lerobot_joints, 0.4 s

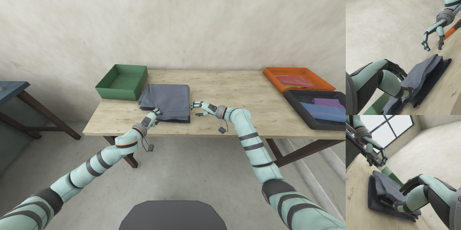R joints 30 25 -6 94 101 -59 -38, 569 -115 870, 36 57 -74, 39 63 67, 29, tips 13 18 104, 18 60 105, 4 60 106. L joints 26 36 -37 118 -5 -39 62, 526 69 869, 63 -34 -70, -62 32 -72, 29, tips 13 -19 104, 17 -60 105, 4 -60 105. Torso joints 201. Base. Head 0 40. Camera 167 0 1321, 64 0 -77, 0 -100 0
{"right_j1.pos": 30.3, "right_j2.pos": 25.0, "right_j3.pos": -6.0, "right_j4.pos": 93.5, "right_j5.pos": 100.9, "right_j6.pos": -59.5, "right_j7.pos": -38.1, "right_grip.pos": 36, "right_thumb_x.pos": 13.1, "right_thumb_y.pos": 18.3, "right_thumb_z.pos": 104.4, "right_index_x.pos": 17.9, "right_index_y.pos": 59.9, "right_index_z.pos": 105.2, "right_middle_x.pos": 3.6, "right_middle_y.pos": 60.0, "right_middle_z.pos": 105.5, "left_j1.pos": 26.3, "left_j2.pos": 36.0, "left_j3.pos": -37.4, "left_j4.pos": 117.6, "left_j5.pos": -4.6, "left_j6.pos": -38.9, "left_j7.pos": 62.3, "left_grip.pos": 36, "left_thumb_x.pos": 12.8, "left_thumb_y.pos": -18.7, "left_thumb_z.pos": 104.5, "left_index_x.pos": 17.5, "left_index_y.pos": -60.3, "left_index_z.pos": 105.0, "left_middle_x.pos": 3.8, "left_middle_y.pos": -59.8, "left_middle_z.pos": 105.0, "t1.pos": 201.3, "forward.pos": 0.0, "left.pos": 0.0, "turn_left.pos": 0.0, "pan.pos": 0.0, "tilt.pos": 40.0}

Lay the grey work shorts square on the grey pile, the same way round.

{"right_j1.pos": 30.2, "right_j2.pos": 25.1, "right_j3.pos": -5.9, "right_j4.pos": 93.6, "right_j5.pos": 101.2, "right_j6.pos": -59.6, "right_j7.pos": -38.2, "right_grip.pos": 36, "right_thumb_x.pos": 13.1, "right_thumb_y.pos": 18.5, "right_thumb_z.pos": 104.4, "right_index_x.pos": 18.0, "right_index_y.pos": 59.8, "right_index_z.pos": 105.4, "right_middle_x.pos": 3.3, "right_middle_y.pos": 60.5, "right_middle_z.pos": 105.0, "left_j1.pos": 26.0, "left_j2.pos": 36.2, "left_j3.pos": -37.3, "left_j4.pos": 118.2, "left_j5.pos": -4.6, "left_j6.pos": -39.1, "left_j7.pos": 62.3, "left_grip.pos": 35, "left_thumb_x.pos": 12.8, "left_thumb_y.pos": -18.4, "left_thumb_z.pos": 104.5, "left_index_x.pos": 17.8, "left_index_y.pos": -60.7, "left_index_z.pos": 105.0, "left_middle_x.pos": 3.7, "left_middle_y.pos": -60.0, "left_middle_z.pos": 104.9, "t1.pos": 201.3, "forward.pos": -0.1, "left.pos": 0.0, "turn_left.pos": 0.0, "pan.pos": 0.0, "tilt.pos": 39.9}
